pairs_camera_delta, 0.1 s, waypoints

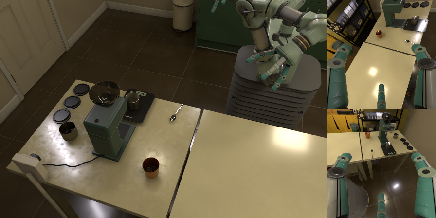R 252 -559 1412, -52 85 -5, -58 -31 76, 142, tips 0 -82 147, 71 41 147, -71 41 147. L 370 -128 1010, -69 64 34, -44 -74 51, 142, tips 0 82 147, 71 -41 147, -71 -41 147. Camera 1111, -3 -65 -76

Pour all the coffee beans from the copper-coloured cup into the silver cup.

R: position x=-1 y=-23 z=-28 rotation rx=+0.0 ry=-0.1 rz=+0.0 | L: position x=-1 y=-23 z=-28 rotation rx=+0.0 ry=-0.1 rz=+0.1
